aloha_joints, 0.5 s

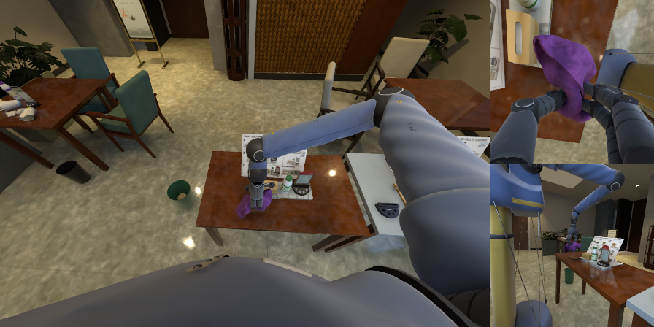R joints 81 21 -114 122 -71 -22 1, 491 -21 940, 0 0 -100, -99 -13 0, 15, tips 0 -17 177, 15 22 177, -15 21 176. Torso joints 934. Base. Camera 132 1 1741, 59 5 -80, 8 -100 0
[1.408, 0.372, -1.986, 2.124, -1.241, -0.377, 0.018, 0.10, 0.000, -0.017, 0.177, 0.015, 0.022, 0.177, -0.015, 0.021, 0.176, 0.934, 0.000, 0.000, 0.000]

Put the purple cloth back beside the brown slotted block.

[1.336, 0.281, -1.997, 1.989, -1.201, -0.409, 0.032, 0.00, 0.000, 0.000, 0.170, 0.015, 0.008, 0.172, -0.015, 0.007, 0.171, 0.934, 0.000, 0.000, 0.000]
